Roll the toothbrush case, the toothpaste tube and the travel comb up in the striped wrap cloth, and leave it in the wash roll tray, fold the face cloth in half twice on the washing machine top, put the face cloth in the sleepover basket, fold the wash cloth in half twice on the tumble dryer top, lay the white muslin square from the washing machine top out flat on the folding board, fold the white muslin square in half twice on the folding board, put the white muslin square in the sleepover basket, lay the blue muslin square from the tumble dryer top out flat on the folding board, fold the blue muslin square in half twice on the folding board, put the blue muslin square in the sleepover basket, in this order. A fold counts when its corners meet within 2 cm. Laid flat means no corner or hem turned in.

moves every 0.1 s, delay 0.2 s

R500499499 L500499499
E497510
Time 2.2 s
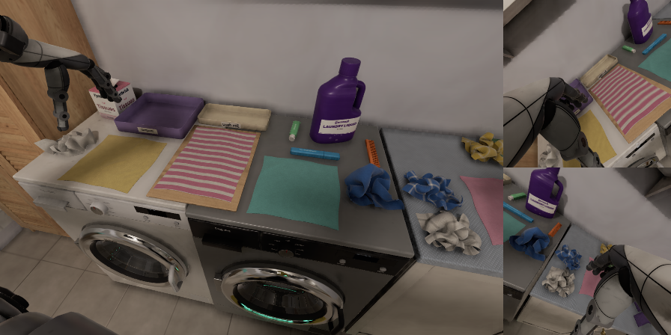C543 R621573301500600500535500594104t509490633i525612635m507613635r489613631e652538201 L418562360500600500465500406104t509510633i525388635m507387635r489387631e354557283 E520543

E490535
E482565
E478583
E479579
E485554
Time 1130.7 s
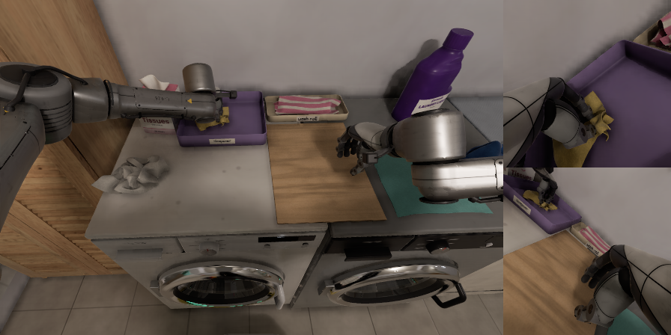C549 R560611351498600510480490598040t514523634i525579635m506578635r489579631e643538282 L470631422500600503500503400004t517458633i525437635m507437635r489439631e413554330 E500549

Lt498510500i500492500m499492500r500494500
Lt499508500
Lt499504499i500495500m499495500
L499500499t500500499i500495500m500495500r500498500
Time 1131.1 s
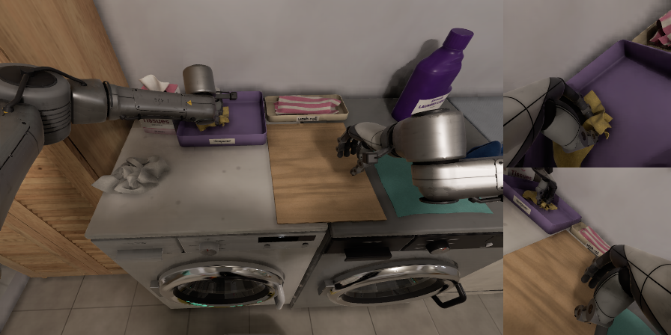C549 R560611351498599510481490598040t514523634i525579635m506578635r489579631e643538282 L470631421500600504500504400020t515468635i525432635m507432635r489432631e412555330 E500549

L499501498t500498500r500498500
Lt500501500i500494500m500494500r500496500
L499501498
Lt499504500i500494501m501494501r500496500
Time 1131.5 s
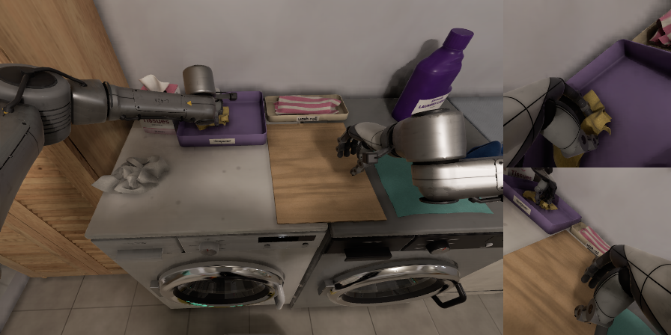C549 R560611351498599510481490598040t514523634i525579635m506578635r489579631e643538282 L470631421500600504500504400029t515472634i525427635m506426635r489428631e412555330 E500549

L499502498i501495501r500497500
Lt499507501i501493501m501494501r500496500
Lt499506500
L499502498t499506500
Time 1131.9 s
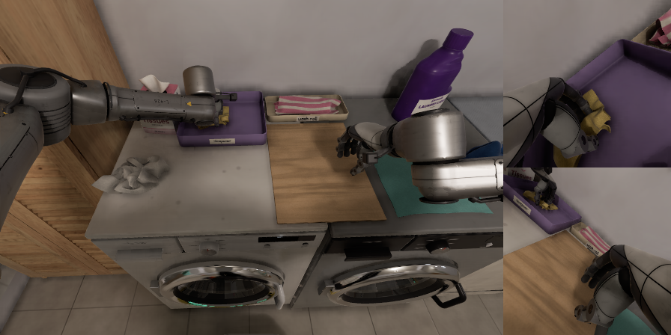C549 R560611351498599510481490598040t514523634i525579635m506578635r489579631e643538282 L470631421500600504500504400035t515473634i525423635m507421635r489424631e412555330 E500549

Lt499506500m500498500
Lm500499500
Li500498500m500501500
Li500499500
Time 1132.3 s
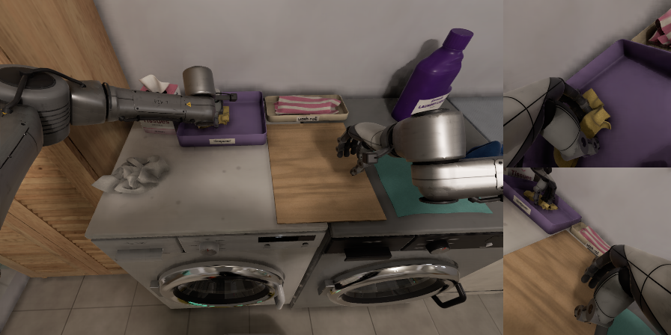C549 R560611351498599510481490598040t514523634i525579635m506578635r489579631e643538282 L470631421500600504500504400043t514478634i525419635m507418635r489421631e412555330 E500549

Lm499502500
Li500500501
Lt500502501m499502501
Li500501501m500502501
L499497499t500500501i500500499m500501500r500499500
L499490499
L499483500500500499500t500498499i500501499m500501499
L499478502i500501500
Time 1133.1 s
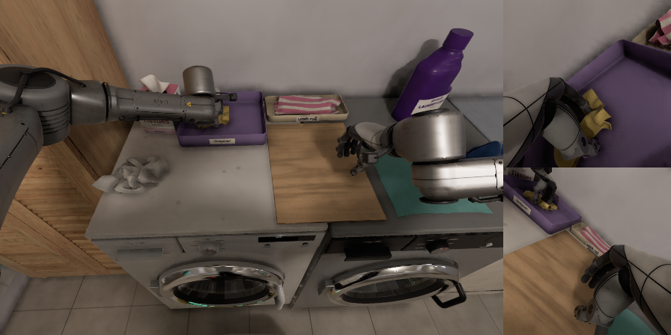C549 R560611351498599510481490598040t514523634i525579635m506578635r489579631e643538282 L470631421500600504500504400044t514480635i525420636m506420636r489421631e412555329 E500549

L498481503t500498499r500501500
L498489502
hold
hold
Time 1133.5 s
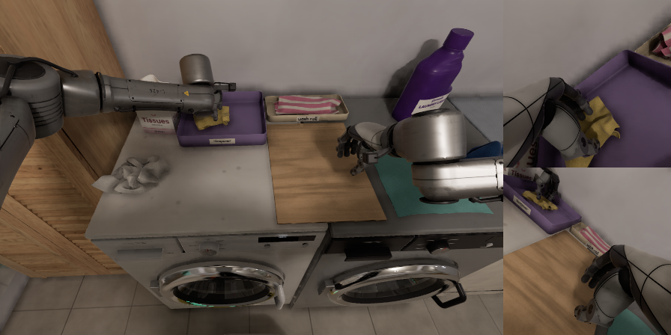C549 R561611351498599510481490598040t514523634i525579635m506578635r489579631e643538282 L470623422501600504500504400040t514478634i525421635m506421635r489420631e411551329 E500549

hold
L505499501t500499500i500502500m500501500r500501500
L510499503t500497500i500501500r500502500
L514500504t500500501
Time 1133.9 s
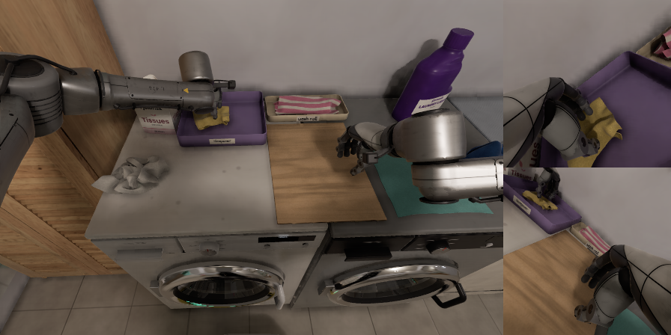C549 R560611351498600510481490598040t514523634i525579635m506578635r489579631e643538281 L470623422501600504500504400040t514477634i525421635m506421635r489421631e411550329 E500549

L513501505t500497500i500503500m500503500r500503500
L512501504501501501500t500496499i500502500m500501500
L509501504t501489498i499506500m500503500e517503505
L506506502t500499500i500501500e514503503
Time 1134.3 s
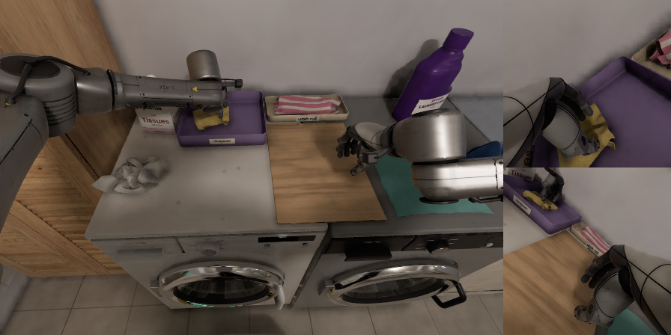C549 R560611351498600510481490598040t514523634i525579635m506578635r489579631e643538282 L475623424501600503500503400037t514476634i525423635m506423635r489423631e416552331 E500549

L502511500t500498500i500501500m500501500e509508501
L499514498t499504501i501499500
L498514498
L499507499
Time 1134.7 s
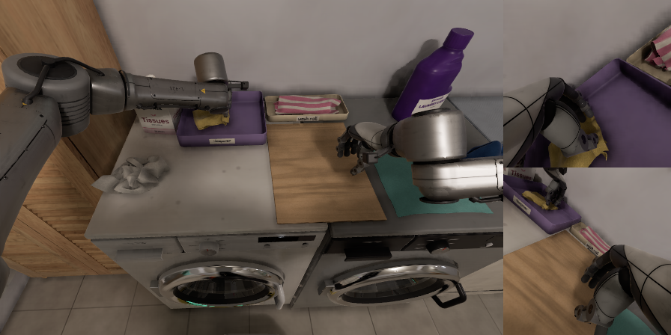C549 R560611351498599510481490598040t514523634i525579635m506578635r489579631e643538282 L478626426500600504499504400029t515471634i525426635m506425635r489425631e421553332 E500549

L499502499t500502500
hold
hold
hold
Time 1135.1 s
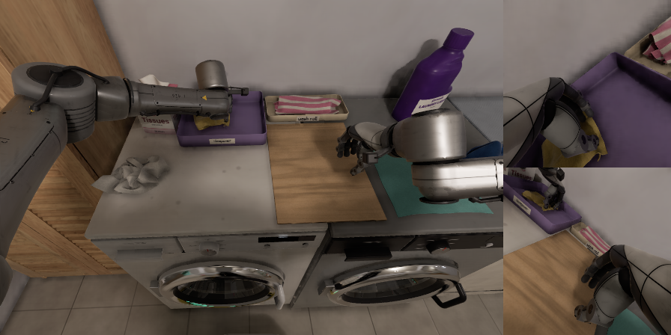C549 R560611351498599510481490598040t514523634i525579635m506578635r489579631e643538282 L478630426500600504499504400031t515473634i525426635m506425635r489425631e421555332 E500549

hold
hold
L498499499
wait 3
Lt500502500i500498500m500498500r500498500
L499501499
L499502499
L499503498
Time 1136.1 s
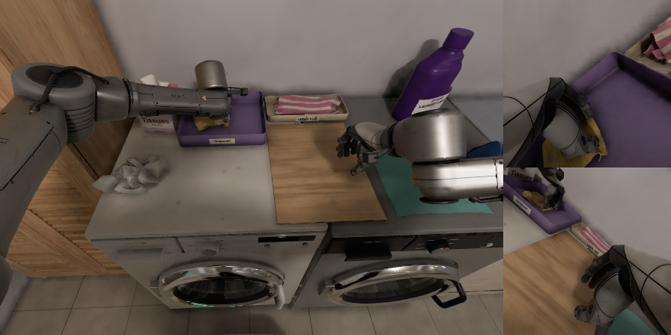C549 R560611351498600510481490598040t514523634i525579635m506578635r489579631e643538282 L478630426500600504499504400033t515474634i525425635m506425635r489425631e421556332 E500549

L499502498
L499503499
Lt500501501
Lm501500501
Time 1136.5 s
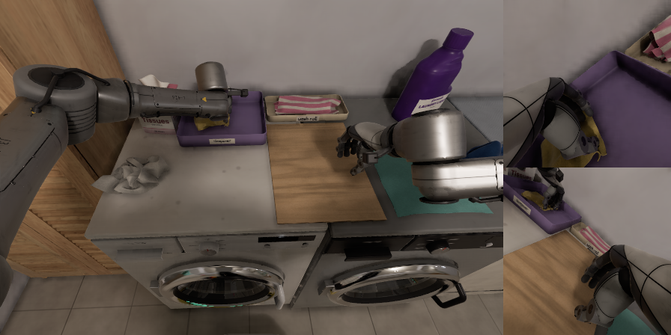C549 R560611351498599510481490598040t514523634i525579635m506578635r489579631e643538282 L478631426500600504499504400035t514475634i525424635m506423635r489423631e421556332 E500549

hold
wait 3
L499503498500500500500
L499503498499500500500
L499503499t499503500i500498500m500497500r500498500
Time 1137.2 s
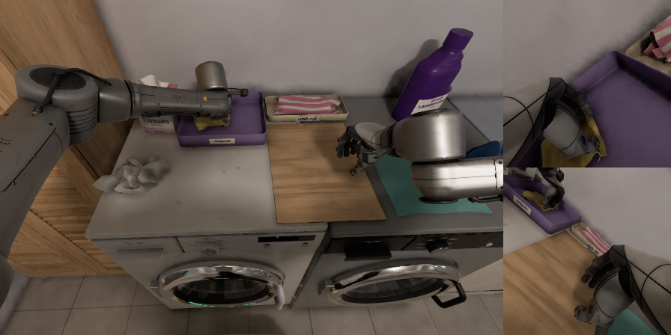C549 R560611351498599510480490598040t514523634i525579635m506578635r489579631e643538282 L478631427500600504500504400035t514475634i525424635m507424636r489423631e422556332 E500549

L499502500499500499500t499504500
L499502501t499505500i500497500m499496500r500497500
L499502501t499506500i500497500m499494500r500497500
L499503501t499506500m499494500
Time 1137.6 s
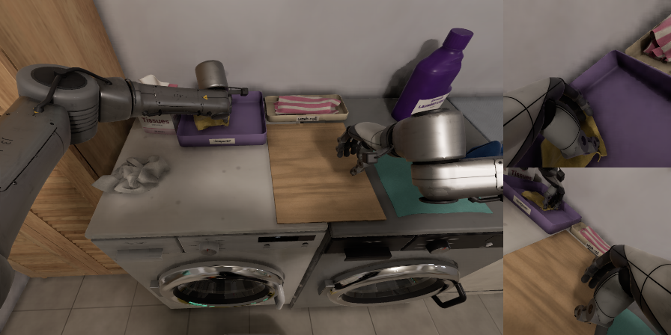C549 R560611351498599510481490598040t514523634i525579635m506578635r489579631e643538282 L477631427500600503500503400037t514476634i525422635m507423635r489422631e422556332 E500549

Lt499507500i500497500m500493500r500497500
L499502500t499506500m500494501
hold
Lt499505500m501497501
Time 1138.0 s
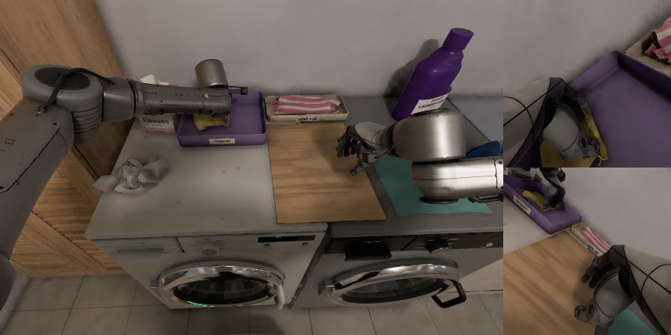C549 R560611351498599510481490598040t514523634i525579635m506578635r489579631e643538282 L478631428500600502500502400045t514480634i525419635m506418635r489418631e423557332 E500549

hold
Lt500501500r500501500
Lt500495500i499503500m500501500r500504500
Lt501490500i499505500m500502500
Lt501489499i499505499r500503500
L499495499t500491499m500502500
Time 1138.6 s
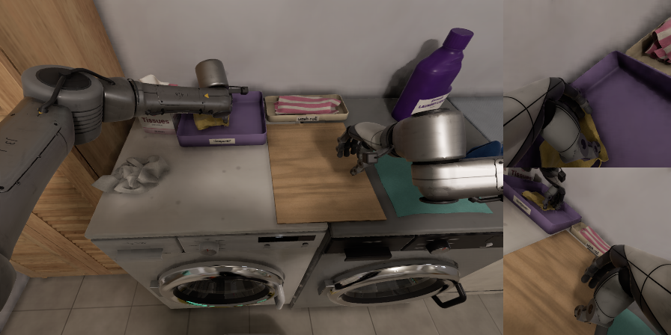C549 R560611351498599510481490598040t514523634i525579635m506578635r489579631e643538282 L478631428500600502500502400049t513482634i525418635m507416635r489418631e424557332 E500549

L499487498502500500500t500498500i500498500m499500500r500498500
L498480495t499507501i501494501m500499500r500495500
L496476490503500500500t498510501i501493501m500498500r500494500
L494474488503500500500
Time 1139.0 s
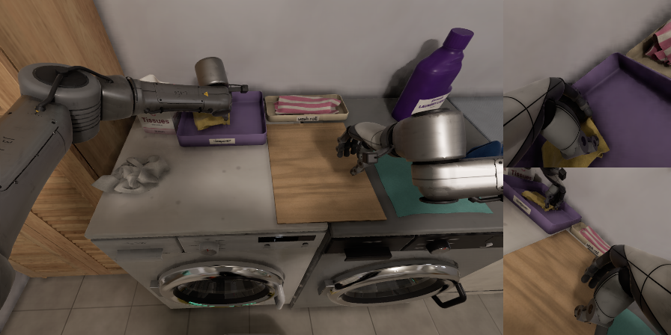C549 R560611351498600510481490598040t514523634i525579635m506578635r489579631e643538282 L478629427500600503500503400037t515473633i524423634m506418635r489421631e422555332 E500549

L493475487502500500500
L492478487502501500500t500501500e484485496
L487483486502504500500
L483486484502506500500
